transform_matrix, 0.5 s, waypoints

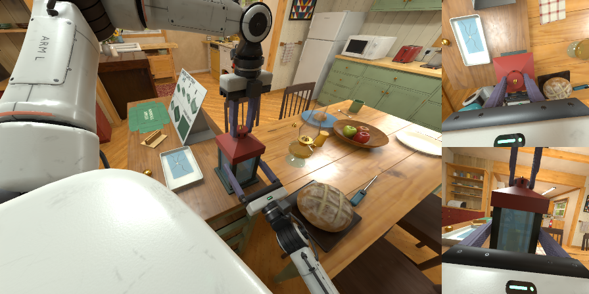R 439 259 110, 33 93 17, 94 -33 0, 112. L 448 285 232, 0 0 -100, 95 -33 0, 46. Base. Head 45 41. Camera 130 59 501, 53 53 -66, 70 -71 0
right matrix: -0.057 0.943 0.328 0.439 -0.162 -0.333 0.929 0.259 0.985 0.000 0.172 0.110; gripper: 0.112
left matrix: 0.327 0.945 -0.004 0.448 0.945 -0.327 -0.003 0.285 -0.004 -0.003 -1.000 0.232; gripper: 0.046
base: 0.000 0.000 0.000
head: 0.780 0.722

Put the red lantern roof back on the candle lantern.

right matrix: -0.058 0.943 0.328 0.439 -0.162 -0.333 0.929 0.259 0.985 0.000 0.172 0.110; gripper: 0.105
left matrix: 0.327 0.945 -0.003 0.448 0.945 -0.327 -0.003 0.286 -0.004 -0.001 -1.000 0.225; gripper: 0.036
head: 0.779 0.721
